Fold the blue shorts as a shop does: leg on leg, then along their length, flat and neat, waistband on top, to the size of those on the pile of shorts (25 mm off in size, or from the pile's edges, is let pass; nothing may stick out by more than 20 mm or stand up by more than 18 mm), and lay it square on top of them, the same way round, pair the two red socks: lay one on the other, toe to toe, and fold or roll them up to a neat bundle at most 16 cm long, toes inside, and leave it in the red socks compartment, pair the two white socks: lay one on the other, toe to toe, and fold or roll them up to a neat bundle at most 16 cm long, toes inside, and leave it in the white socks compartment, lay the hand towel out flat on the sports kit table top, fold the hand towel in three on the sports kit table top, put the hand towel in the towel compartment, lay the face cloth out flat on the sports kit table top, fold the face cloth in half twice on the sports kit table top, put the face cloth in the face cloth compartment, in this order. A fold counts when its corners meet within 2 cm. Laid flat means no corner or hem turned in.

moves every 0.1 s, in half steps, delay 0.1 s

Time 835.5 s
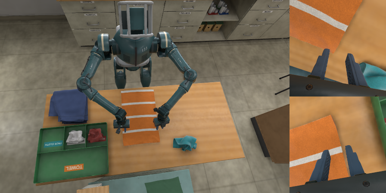C567 R483806305502595469400501497030e422734363 L554805311502595469597506524033e597732384

R500490546507526493500 L496490548509528493500
R498492548507526493500 L496490548509528493494
R498492548509528493500 L496490548507530493500
R498494548509526493500 L496492546507530493500
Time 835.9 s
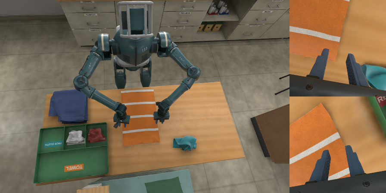C567 R483803313502596473401506514030e418733364 L554803320501596473600500506035e602728387

R496494550507526495500 L496494548507528493500
R496494550507526495500 L495496552507528493500
R498496550509526493500e485492506 L495496554507528493500
R502498551509526493500 L491498553509530493500
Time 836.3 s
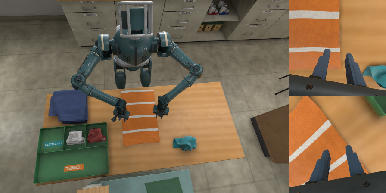C567 R483802325501598478407509536030e414732366 L553801332501598478598494482030e606725391

R498498550507526493500 L491502551509528493500
R495500552507526493500 L493504552507530493500
R495500552507526495500 L493502552505530495500
R497502552506526497500 L495502552504530497500
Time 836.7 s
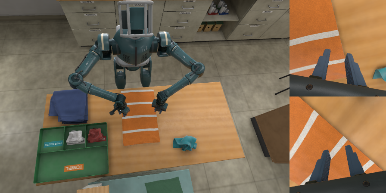C567 R482801336503598483417512554030e411731367 L551802343502598482591491460030e608724393

R499506552504526499500 L493504554504530497500
R497510552504524499500 L493506554504530497500
R497510554504524499500 L491508555504530497500
R497510554504526497500 L493508556506530497500
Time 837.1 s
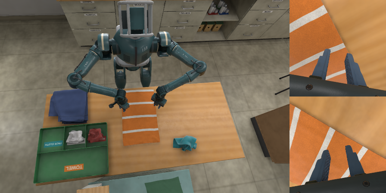C567 R482803347501599485428511569030e409732368 L550803354501599485580490441030e611723396

R497510554506526497500 L493510558506530497500e509496509
R497512556506524499500e498504502 L491512557504530499500e503496506
R499516556504524499500 L491514555504530499500
R501518557504526499500 L493518558504530497500
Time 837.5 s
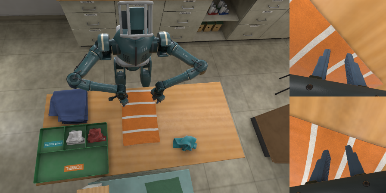C567 R481805359501599489443510581030e407734369 L548805366500599488565491424030e613723398

R501520559504526499500 L491520557504530497500
R501522559504524499500 L491520557504530499500
R500522561504526497500 L489520557504530499500
R500522561504526497500 L489522557504530497500
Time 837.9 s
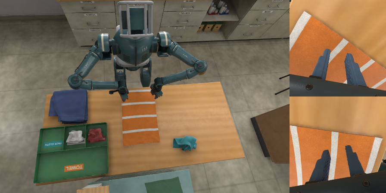C567 R482810371500600491459508591030e408737369 L546809378499600491546492411030e614725398

R498524560506526499500 L487524557504530497500e484506484
R498526560506524499500 L487526555504530497500e484508482
R499526556504522499500 L487524551504528499500
R498524548502520498500 L488522545504524499500
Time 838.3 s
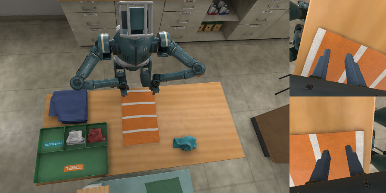C567 R481815384501600495477505597030e409743369 L543814390500600494525494403030e611727396

R497518538502516498500e506518501 L491518537504520499500
R498514528502512498500 L495514526502514498500
R500508514 L498508514
R501502504 L499502506500502500500
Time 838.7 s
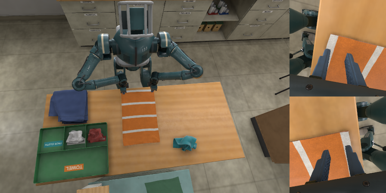C567 R481818391501600496488504599030e410748369 L541818397501600496512496401030e609730393

hold
R500500500
hold
R493508505 L502506502
R488514513498502500500 L505514509498500500500
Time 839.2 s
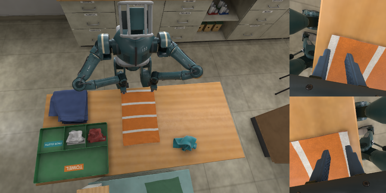C567 R481818391501600496488504599030e410748369 L541818398501600496512496401030e609731393

R486522516496502499500 L505522511496500499500
R486528516494500501500 L503528510494500499500e502534502
R491532509494500501500 L501532506494500499500e503548506
R498532504494500499500 L502534502494500499500e503544506
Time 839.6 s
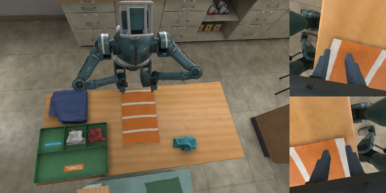C567 R478823394501600494488507599030e409751371 L542822399501600493512493401030e609735393

R500526500494500499500 L502528500
R500518500 L498520500496500499500
R500510500 L498510500
hold
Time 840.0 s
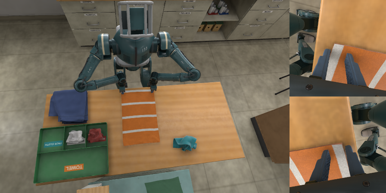C567 R478828394501599490488510599030e410755371 L542828400502599490512490401030e609742394

hold
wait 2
R500502498 L500502500
R500504498 L500504500
R500506500 L500506500
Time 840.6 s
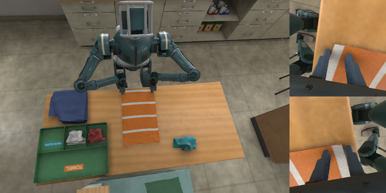C567 R478829394501599490488510599030e410756371 L542828400502599489512489401030e609743394

R500506500 L500506500
R500506500 L500506500
R500506500 L500506498
R500506500
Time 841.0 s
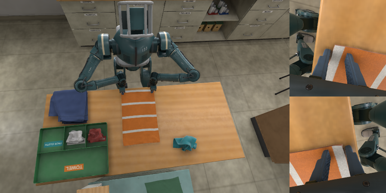C567 R478830394501599490488510599030e410756372 L542829400502599489512489401030e609743394

hold
hold
R500506498500500500490 L501504496500500500490
R501504494500500500490 L501504492500500500490
R502504486498500500490 L502504488500500500490
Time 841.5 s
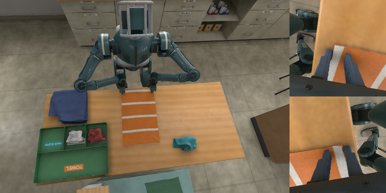C567 R478830394501600491488510599027e410756372 L542829400502599490512490401026e609743394

R502504486498500500490 L501504490500500500490
R500504486500500500491 L501504490500500500492
R499504490500500500495 L503504490500500500495
R499504490500500500495 L503504490
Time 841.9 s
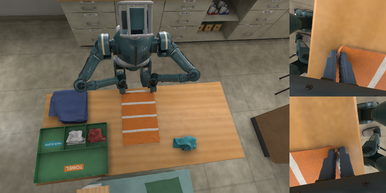C567 R479830392502599490488511599006e409755372 L542829397501599489512489401005e609743394

L503504494
hold
hold
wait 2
R499492494502500502500 L503492494502500498500
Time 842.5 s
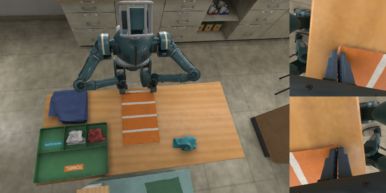C567 R479830391502599490488511599005e409755372 L542829397501599489512489401004e609742394

R497478492504500502500 L503478492504500499500
R498462488506500501500 L504462488506500501500
R500452486506502501500 L502454486506500501500
R500450482508500503500 L502452482508498501500
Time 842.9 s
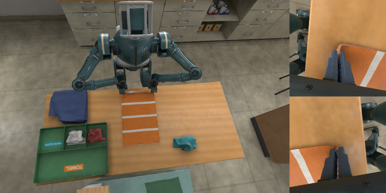C567 R478824389501600493488508599004e408752371 L543824395501600492512492401004e610738394

R501454476508500503500 L503456478508498499500
R504458470508500501500 L504458470508500499500
R504460468510500501500 L502458466508500501500e501460504
R505462462510500501500 L502460466510500501500
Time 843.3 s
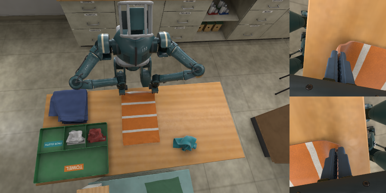C567 R479816385500600497488503599004e406745371 L543815390502600497512497401004e612731396

R505464458508500501500 L501464464510500501500
R503468460510500501490 L501470462510500501500
R503468458510500501500 L501472458510500501500
R504474454512500502500 L504476456510500501500
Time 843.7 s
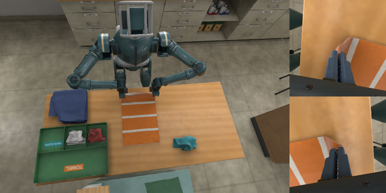C567 R480808377499600504488496599004e405739370 L544808383500600504512504401004e612725396

R504478452512500502500 L506480454510500501500
R506484450512500502500e513486492 L506486452512500502500
R506490450510500501500 L504490450512500502500
R506500450510500501500 L506498450510500501500
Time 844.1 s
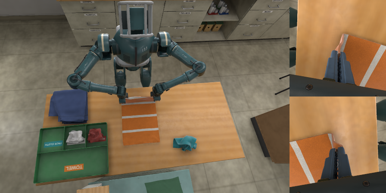C567 R481803365498599514488486598004e407736369 L545803372499599514512514402004e610724395

R504508450510500501500 L506504450510500501500
R504512450510500501500 L506510450510500501500
R505514448510500501500 L505514446510500501500
R506516450510500501500 L505516448508500501500
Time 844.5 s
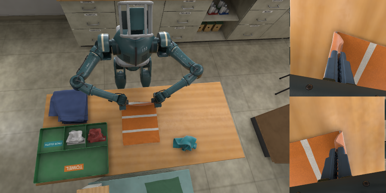C567 R482804356498598520488480597004e412737367 L546804362498598520512520403004e606726391

R506516452510500501500 L504518452508500501500e469514476
R506520454508500501500 L504520456508500501500e467516476
R506522454508500501500 L503522458508500501500e469522478
R506528456508500501500 L505526458508500501500e468524480
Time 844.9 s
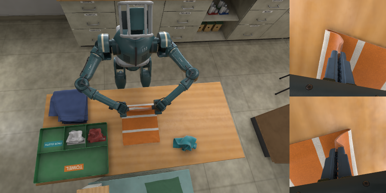C567 R483808344497596528488472595004e418740365 L547808351497596528512528405003e600729386

R507534459508500501500 L507532459508500501500
R507536461508500501500 L507536461508500499500
R505536458508500501500 L505536460506500501500
R505536460506500503500 L505538462506500501500
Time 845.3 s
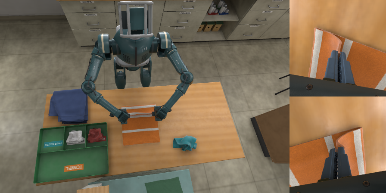C567 R484815335496594534489466593004e427744362 L548815342497594534512534407003e592736382

R507538465506500503500 L504538466506500501500
R506536470506500501500 L504536470506500501500
R503534476 L505532474504500501500
R503528480502500500500 L505526480504500499500
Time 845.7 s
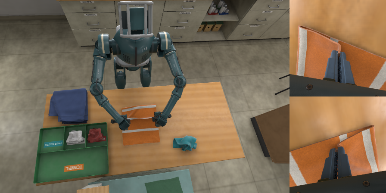C567 R485823328495592539489461591004e439750362 L549823335496592538512538408003e582744378

R500522486502500500500 L502520486
R499512492502500500500 L501512492
hold
L500500500500500500500
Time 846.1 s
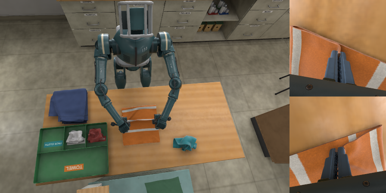C567 R485827326495592540489460591004e446753362 L549826333496592540512540409003e575748377

L500500500
hold
R500500500500500500516 L500500500500500500517
hold
hold
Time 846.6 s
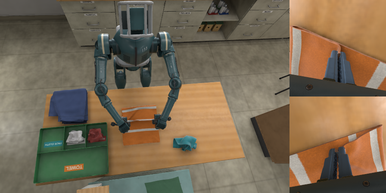C567 R485827326495592540489460591010e446753362 L549826333496592540512540409006e575748377

hold
hold
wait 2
R501498494492500499500 L499498494492500501500
R502496486484500498500 L498498486482502500500
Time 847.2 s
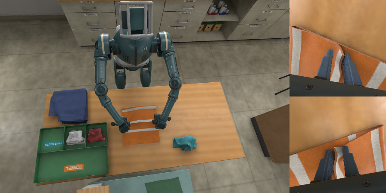C567 R485827326495592540489460591020e446753362 L549826333496592540512540409020e575748377

R501492476476500497500 L499496478474502499500
R502492470470500496500 L500496472470500498500
R502492468470500496500 L502492466470500496500
R504490470474500497500 L502488468474500497500
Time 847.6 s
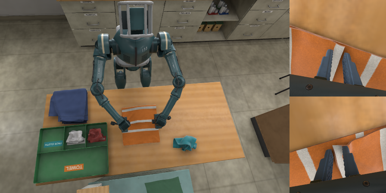C567 R486825321497597524488476596020e439750362 L549825328497597524511524403020e582744378

R504482472478500497500 L504482472478500497500
R501474478482500498500 L505474478482500498500
R503468480484500498500 L504466482484500498500
R501464480484500498500 L504464486484500498500
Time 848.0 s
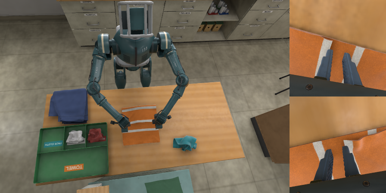C567 R487822315499600508488492599020e434746362 L550821322500600507511507401020e586739379

R502464482486500498500 L504464486486500498500
R500466482486500498500 L506466485486500500500
R502468482486500498500 L504466482486500500500
R500468484488500498500 L504468482488500498500
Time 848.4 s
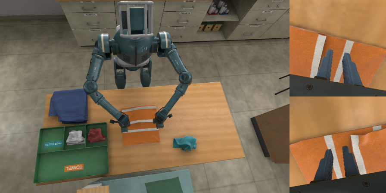C567 R487814311500600497488503599020e431742361 L550814319500600496511496401020e590734381

R500470488490500499500 L504472486490500499500
R498474488492500499500 L504476488492500499500e505478505
R499478492492500499500 L503480492494500499500
R499482496494500499500 L501484494494500499500
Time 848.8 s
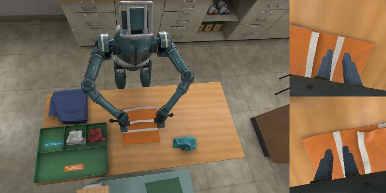C567 R487809309501599490488510599020e429738362 L551808316501599489511489401020e592729382

R498490498 L501490496
hold
hold
hold
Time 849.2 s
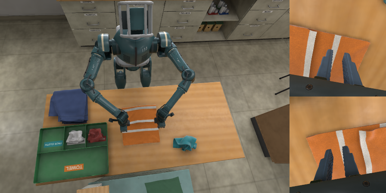C567 R486805308501599486488514598020e427737362 L552805315501599486511485402020e592728382

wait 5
R499500492499506496520 L503500490498494504520
R498500482497514490500 L507502481497486508500
R499502474498520486500 L509504475495480511500
R500506468496524483500 L508506473492476515500
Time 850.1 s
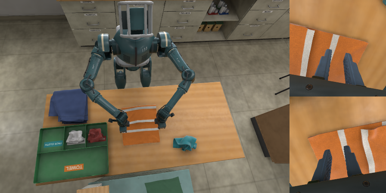C567 R486806306504599485493515599029e427737362 L552805313500599484517485403029e592728382

R500508468496526481500 L508506469492474515500
R500510468496526481500 L506508469492474515500
R500512468496524481500 L506510469492474515500
R500516468496524483500 L508512467492474517500
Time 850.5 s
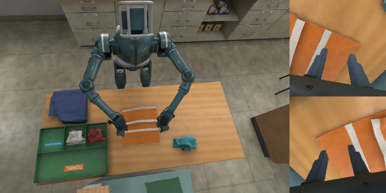C567 R486807299514597482513517598040e426740362 L554807307492597479536483408040e593732382

R500516470496526481500 L508516469494474517500
R500518470496526481500 L508518471494474517500
R498522471500524482500 L506522470496476518500
R498524469503524480500 L508524471498476518500
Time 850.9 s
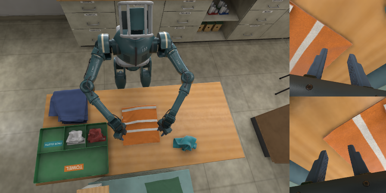C567 R486810292523594476533516593040e426744363 L556810301485595472555484418040e593736382

R500532472503524480500 L506530472497476520500
R500536472503524480500 L503536474497476520500
R499536474502522482500 L503536478498478518500
R499532476502518484500 L505534480498482516500
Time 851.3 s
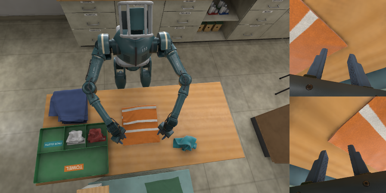C567 R485817286531591473551508586040e428750363 L557816295477592467570492429040e591744382

R500526482502514488500 L504528484498486512500
R500520486501512490500 L502522488499488510500
R501512492 L499512494
hold
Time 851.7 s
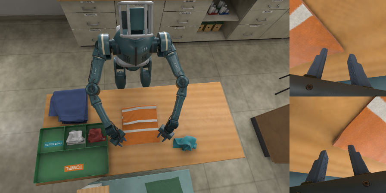C567 R485822282537588471561501579040e432755364 L558822291472589464578499438040e587750381

hold
hold
R502506500 L499506496
R506514499 L495512493
R508518499 L491516491
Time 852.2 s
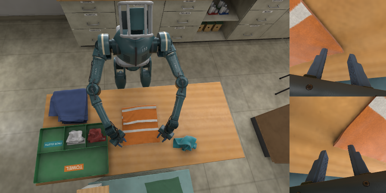C567 R485823281537588470562501579040e433756364 L558823291472589463579499438040e586751381

R508516501 L491514489
R508514501502502502500 L491514489
R510514501 L491514491
R508510501500500500500
